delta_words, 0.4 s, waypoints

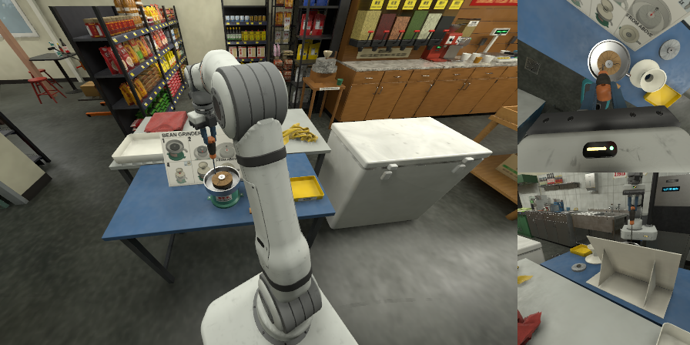R -192 386 600, -4 100 3, 71 1 70, 24. Camera 1558, 0 68 73, 100 0 0

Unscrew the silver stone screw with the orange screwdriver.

R right 9 down 2 away 11 tipnear 1 cw 4 tipright 2 close 10
